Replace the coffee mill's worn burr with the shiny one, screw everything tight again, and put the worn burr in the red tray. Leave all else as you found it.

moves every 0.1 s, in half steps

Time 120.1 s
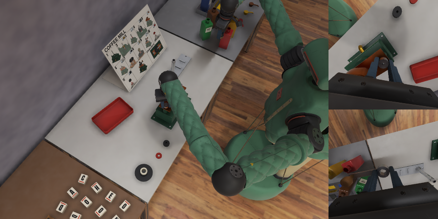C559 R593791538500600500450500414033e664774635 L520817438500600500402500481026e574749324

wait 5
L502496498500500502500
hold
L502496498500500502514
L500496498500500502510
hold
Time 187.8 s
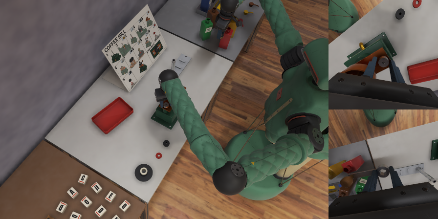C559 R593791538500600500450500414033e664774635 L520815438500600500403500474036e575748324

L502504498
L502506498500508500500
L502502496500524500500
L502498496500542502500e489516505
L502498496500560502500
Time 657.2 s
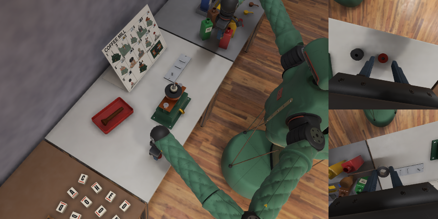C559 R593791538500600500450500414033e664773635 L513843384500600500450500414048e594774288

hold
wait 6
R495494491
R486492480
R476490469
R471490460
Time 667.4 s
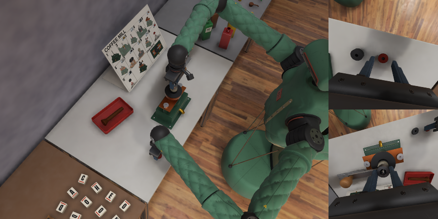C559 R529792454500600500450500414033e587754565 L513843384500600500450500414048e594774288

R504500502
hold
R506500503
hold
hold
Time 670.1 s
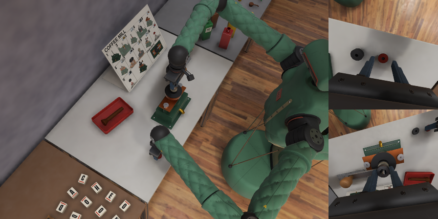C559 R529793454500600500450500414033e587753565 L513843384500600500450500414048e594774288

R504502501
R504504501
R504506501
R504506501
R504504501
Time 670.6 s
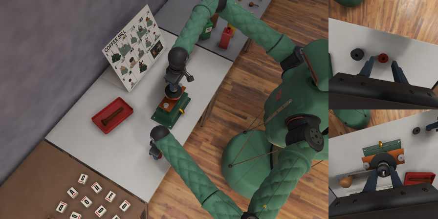C559 R529795454500600500450500414033e587754565 L513843384500600500450500414048e594774288

R504504501
R504504501
R504504502
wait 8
R504506501498500500523
hold
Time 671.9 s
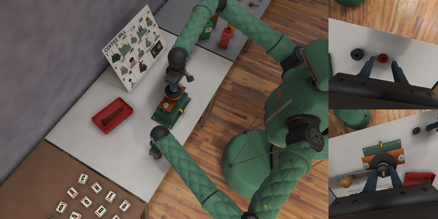C559 R529795454500600500450500414033e587755566 L513843384500600500450500414048e594774288

R504506501500500500500
hold
hold
hold
R503504504
hold
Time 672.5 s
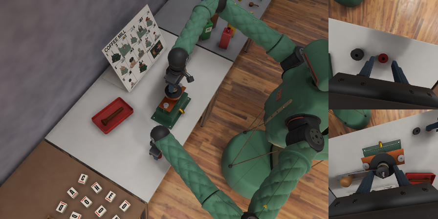C559 R529796453500600500450500414056e587755565 L513843384500600500450500414048e594774288

R503498504
R501484504
R502466502
R504448501
R506438503
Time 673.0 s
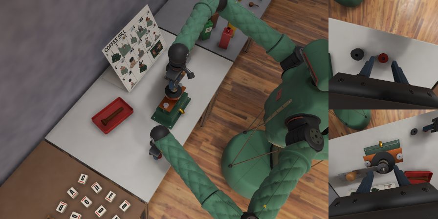C559 R529788454500600500450500414056e587753565 L513843384500600500450500414048e594774288

R507434505e504474486
R514440516
R528458536
R540476551
R545488558
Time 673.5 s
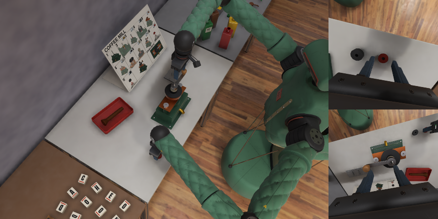C559 R535777461500600500450500414056e593747570 L513843384500600500450500414048e594774288

R547496556
R545498556e526510548
R545496556
R545496558
R545500558
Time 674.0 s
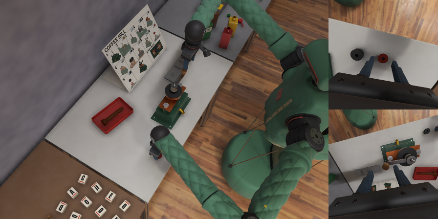C559 R546777475500600500450500414056e602749585 L513843384500600500450500414048e594774288

R543500558e532514546
R545500556
R547502554
R550504553
R550506551
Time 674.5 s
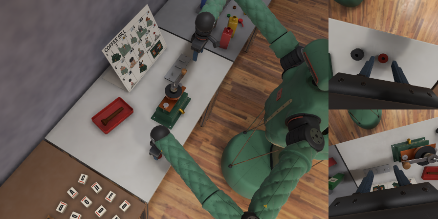C559 R558778489500600500450500414056e614752599 L513843384500600500450500414048e594774288

R550506551e539516543
R550506553
R552506553
R550506551
R550506551e545520540
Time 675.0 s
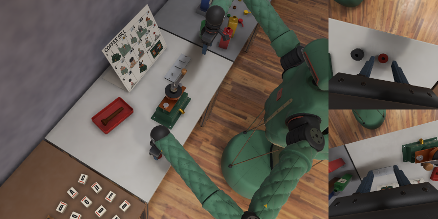C559 R572781504500600500450500414056e626756612 L513843384500600500450500414048e594774288

R550506553
R550506553
R550508553
R550508551
R550506553e556524535
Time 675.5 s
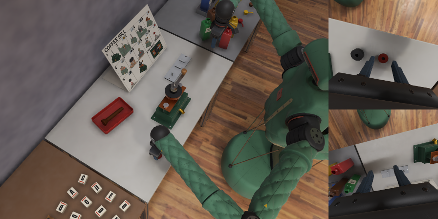C559 R584783517500600500450500414056e642763623 L513843384500600500450500414048e594774288

R550504553
R550504553
R548506550
R545506546
R539506539e548520520
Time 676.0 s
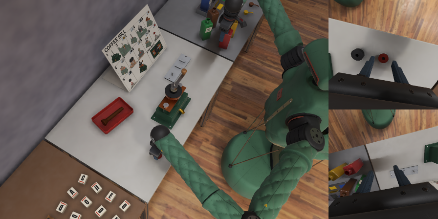C559 R597785531500600500450500414056e659770632 L513843384500600500450500414048e594774288

R530504530
R522500521
hold
hold
hold
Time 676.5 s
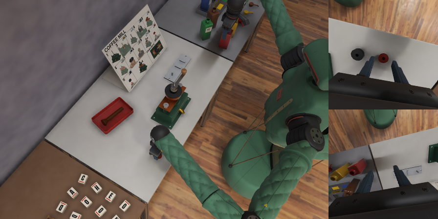C559 R600786535500600500450500414056e665772635 L513843384500600500450500414048e594775288

hold
hold
R502498498
hold
R502498498
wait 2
L502500500500500502493
L502502500
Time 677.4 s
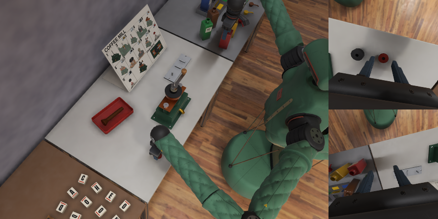C559 R600786534500600500450500414056e665772635 L513843384500600500450500414048e594775288

L502506500
L502506500
L502508500
L502510500
L502510500
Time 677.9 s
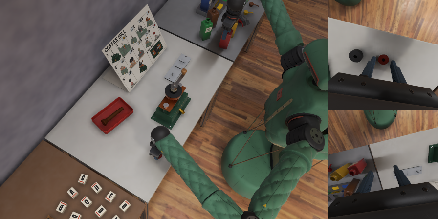C559 R600786534500600500450500414056e665772635 L513846384500600500450500414041e594776288

L502510498500500500503
L502510498
L502510498e491500509
L502506500500500500496
L500502500
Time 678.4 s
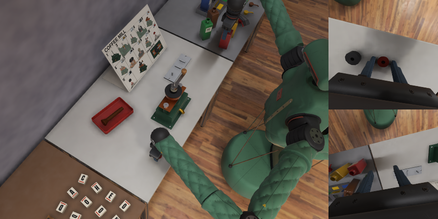C559 R600786534500600500450500414056e665772635 L513849384500600500450500414041e594776288

L500502500
hold
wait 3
L500502500500500500497
hold
hold
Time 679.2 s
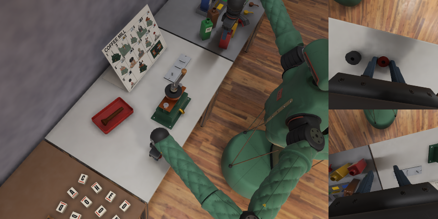C559 R600786534500600500450500414056e665772635 L513849384500600500449500414037e594776288

L502502500500500500497
hold
L502502500500500500497
hold
L502502500500500500497
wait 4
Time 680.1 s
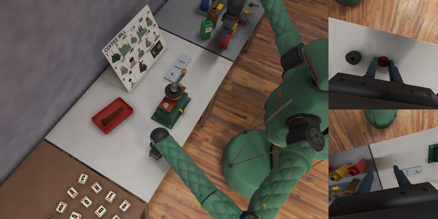C559 R600786534500600500450500414056e665772635 L513849384500600500449500414030e594776288

L500490498
L500478498
L502460500
L504448501
L504440501e497478508
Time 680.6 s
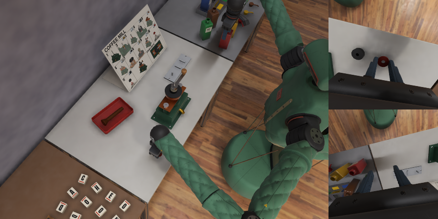C559 R600786534500600500450500414056e665772635 L513841384500600500449500414030e594774288

L501438504
L502440514
L503442523
L504448531
L505452539e478474529
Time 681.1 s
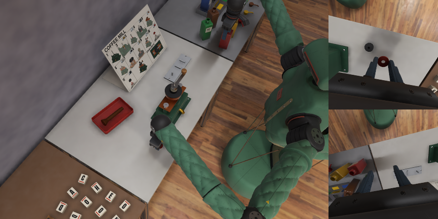C559 R600786534500600500450500414056e665771635 L513826389500600500449500414030e593769290

L505454541
L505454541
L507456541
L507456541
L505454541e477474535
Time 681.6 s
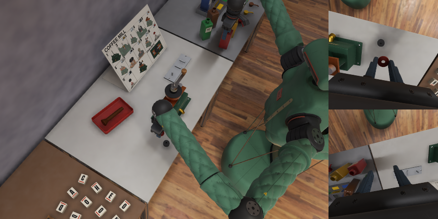C559 R600786535500600500450500414056e665772635 L514815401500600500449500414030e589762297

L503454541
L505454543
L505458541
L505456539
L505456539e481474538
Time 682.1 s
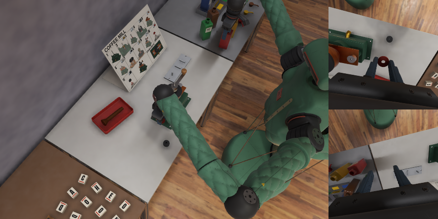C559 R600786535500600500450500414056e665772635 L515803412501600500449500414030e585755305

L507454541
L507454541
L507456541
L505458539
L505456541e483476542
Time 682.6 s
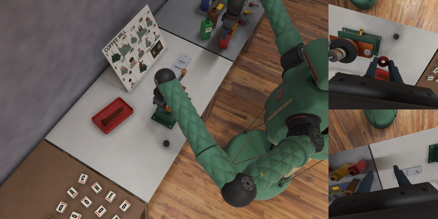C559 R600786535500600500450500414056e665772635 L516793422500600500449500414030e581748314

L505456541
L507458543
L513464544
L520474545
L526482550e485482540
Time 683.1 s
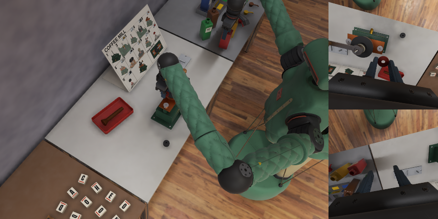C559 R600786535500600500450500414056e665771635 L519784436500600500449500414030e578742324

L530492550
L532496550
L532498548
L532500548e485490538
L529506542
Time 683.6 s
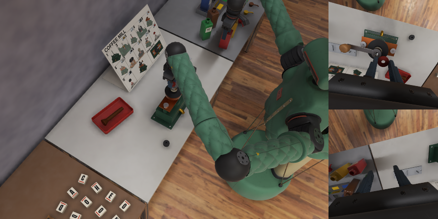C559 R600786535500600500450500414056e665771635 L527783450500600500449500414030e576737333

L526510536
L516518520
L505520507
L502514496
hold
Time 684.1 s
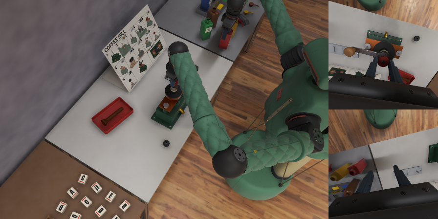C559 R600786535500600500450500414056e665771635 L529788454500600500449500414030e574738336

hold
hold
hold
L500498498
hold
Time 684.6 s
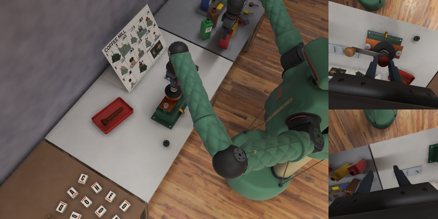C559 R600786535500600500450500414056e665771635 L529788454500600500449500414030e574738336

hold
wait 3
L501498496
L501500496
L501500496
L501500496
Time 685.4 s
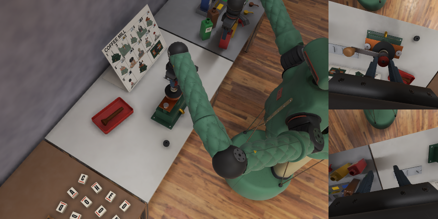C559 R600786535500600500450500414056e665771635 L529788454500600500449500414030e574738335

L501500496
L502502498
L502502498
L500502498
L501500496
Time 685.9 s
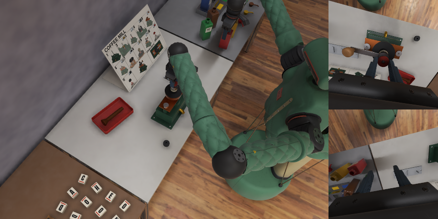C559 R600786535500600500450500414056e665771635 L529789454501600500449500414030e574739335

hold
hold
L502498498
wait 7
L502500498
L502502498
L501504496
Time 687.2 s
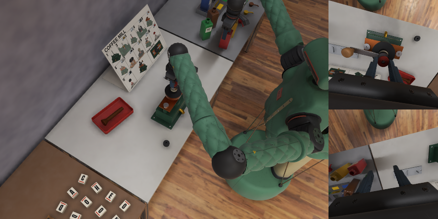C559 R600786535500600500450500414056e665771635 L529790454500600500449500414030e573739335

L501504496
L500506498
L502508498
L502508498e495502507
L502506498
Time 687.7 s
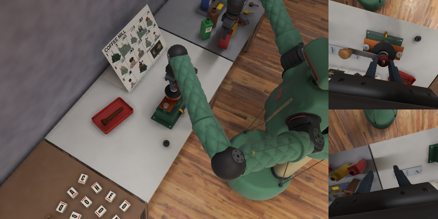C559 R600786535500600500450500414056e665771635 L529792454501600500449500414030e573740335

L502504498
L502508498
L502510498
L502510498
L502510498
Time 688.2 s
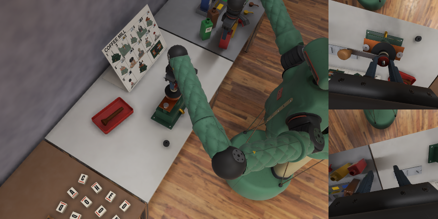C559 R600786535500600500450500414056e665771635 L529793454500600500449500414030e573740335

hold
hold
hold
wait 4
L500502498500500502516
hold
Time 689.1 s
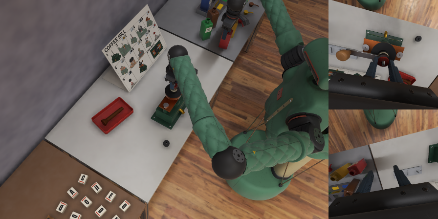C559 R600786535500600500450500414056e665771635 L529793454500600500450500414041e573740335

L500500498
L502496498502500500500
hold
L504496497
hold
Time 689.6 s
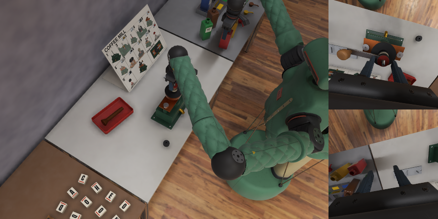C559 R600786535500600500450500414056e665771635 L529793454500600500450500414046e573740335

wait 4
L502498496
hold
hold
hold
L502494498
L502488496
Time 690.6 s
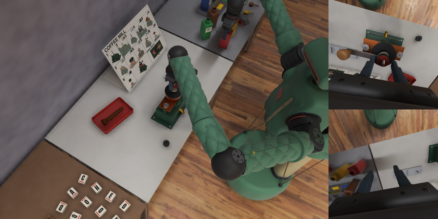C559 R600786535500600500450500414056e665771635 L529793454500600500450500414046e573740335

L502484496
L502482498
L502480498
L500482498
L500484498
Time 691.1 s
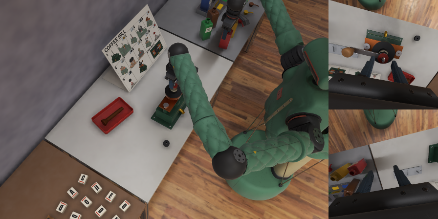C559 R600786535500600500450500414056e665771635 L529789454500600500449500414046e574739335

L502488498
L502492496
hold
hold
hold
L502482498500500500506
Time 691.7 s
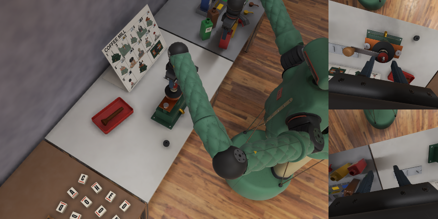C559 R600786535500600500450500414056e665771635 L529788454500600500450500414046e574738335

L501470494e501492510
L493468475
L484476452
L476488434
L475502428e509520463
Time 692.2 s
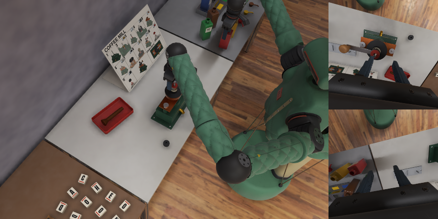C559 R600786535500600500450500414056e665771635 L525782445500600500450500414052e577739329

L479518429
L489526432
L494538433e510532455
L500542436
L502542436
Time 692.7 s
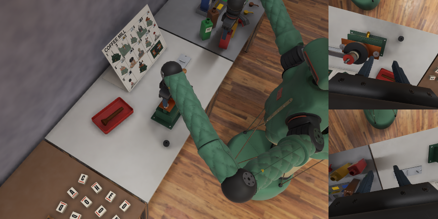C559 R600786535500600500450500414056e665771635 L522790429500600500450500414052e582745316

L502546436
L502546438e515532460
L502546438
L502542436
L504546436
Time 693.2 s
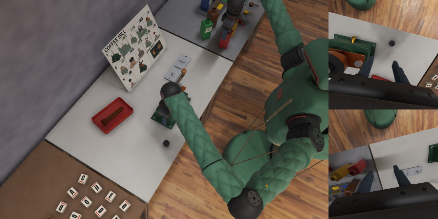C559 R600786535500600500450500414056e665771635 L522802413500600500450500414052e588754302

L502550440e516534466
L502556450
L502562468
L502570484
L502576496e486528502
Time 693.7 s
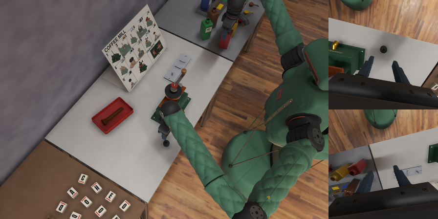C559 R600786534500600500450500414056e665771635 L522818400500600500450500414052e591764294

L502574500
L502568498
L502564496e485526504
L502548498
L502536500
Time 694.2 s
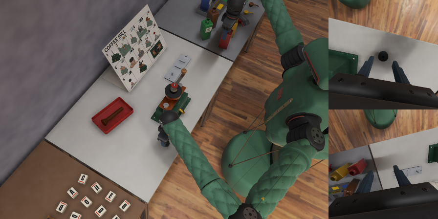C559 R600786534500600500450500414056e665771635 L522837400500600500449500414052e590770293

L502520500
hold
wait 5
L502496500
hold
hold
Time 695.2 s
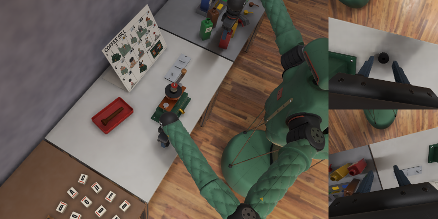C559 R600786535500600500450500414056e665771635 L522841400500600500450500414052e589771293

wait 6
L502502500500498500494
L502506500500494500500
L502512498500490500500
L502516498500488500500
L502516498500486500500
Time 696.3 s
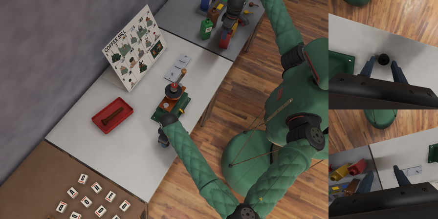C559 R600786535500600500450500414056e665771635 L522843400500600500454500411046e589772293

L502516498500486500500
L502512498500488500500e493502509
L502508498500492500500
hold
hold
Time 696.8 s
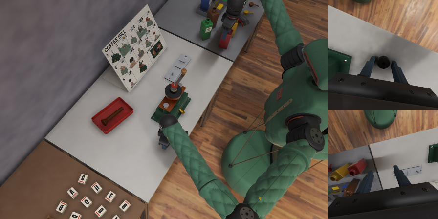C559 R600786535500600500450500414056e665772635 L522847400500600500463500407046e588772294

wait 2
L502498500500500500460
L502498500500500500460
L502498500500500500460
L502498498500500500460
L502498498500500500490
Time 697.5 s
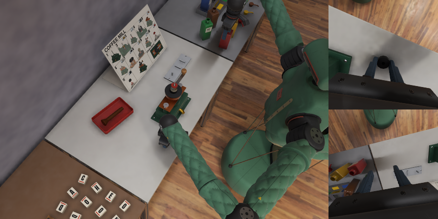C559 R600786535500600500450500414056e665772635 L522847400500600500463500407032e588772294

L502498498500500500490
L502498500500500500490
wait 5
L502484498500498502500
L502470498500494502500
L502456498502492500500
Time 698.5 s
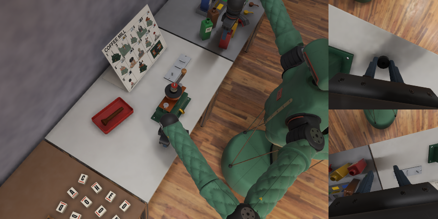C559 R600786535500600500450500414056e665772635 L522843400500600500466500406032e589771294

L502448500500490500500e499480508
L501438504500484500500
L503434510500480500500
L502438516500474500500
L501442522500470500500e487468527
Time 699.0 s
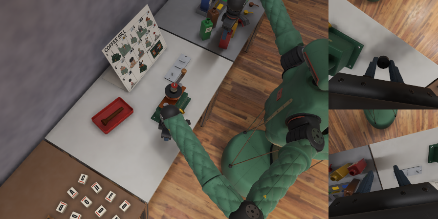C559 R600786535500600500450500414056e665772635 L522828403500600500484500401032e590765295

L501444526500468500500
L501446526500466500500
L500448528500464500500
L500446530500466500500
L500446528500466500500e486466532
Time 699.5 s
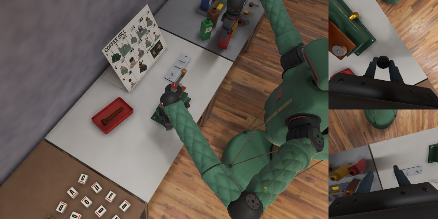C559 R600786535500600500450500414056e665772635 L522815410500600500513500401032e587757301

L500446528502466500500
L500446528502466500500
L500448528500466500500
L500446528500464500500e487464537
L501446526500464500500
